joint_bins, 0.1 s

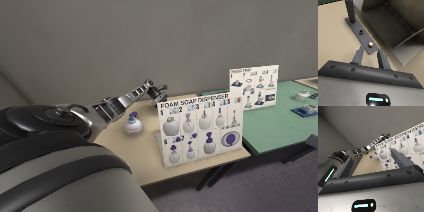R joints 19 26 3 136 -78 74 0, 323 -73 378, 12 99 -7, 90 -14 -40, 110. L joints 41 42 -21 47 95 -90 85, 519 351 72, 17 -75 -64, -98 -21 0, 39. Torso joints 484. Base. Head 43 40. Camera 102 58 527, 56 53 -64, 68 -73 0

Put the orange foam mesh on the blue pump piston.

128 128 128 128 128 128 128 255 126 125 128 129 127 131 129 90 128 128 128 128 128 128
